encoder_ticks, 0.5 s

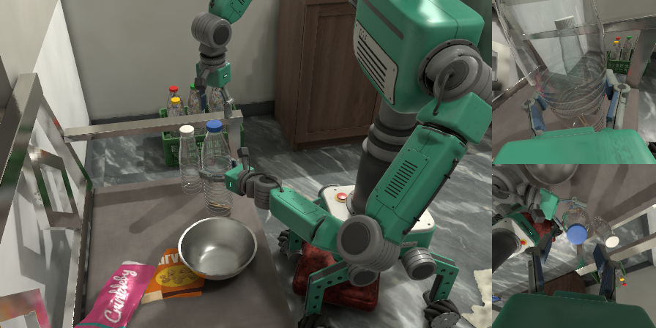R joints 136 -17 25 87 -8 -47 164, 508 -22 363, 0 0 -100, 78 -63 0, 69. L joints 36 26 103 92 125 -11 -81, 515 -33 165, 59 -79 -17, -80 -60 0, 86. Torso joints 130. Camera 557 1033 988, -10 -79 -61, -99 12 0
3591,1859,2329,3034,1953,1513,3911,69,2460,2347,3221,3090,3468,1922,1127,86,130

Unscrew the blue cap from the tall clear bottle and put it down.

3566,1852,2316,3038,1953,1541,3907,69,2462,2348,3218,3092,3470,1920,1127,84,130
